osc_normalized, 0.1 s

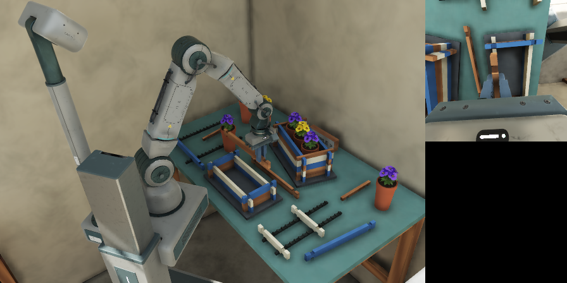R 373 -269 959, -1 0 -100, -82 57 1, 11. Base. Camera -765 -626 1913, 73 36 -59, 38 -92 -9

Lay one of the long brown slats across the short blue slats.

[-0.003, 0.002, -0.093, 0.000, 0.000, 0.000, 0.89, 0.000, 0.000, 0.000]
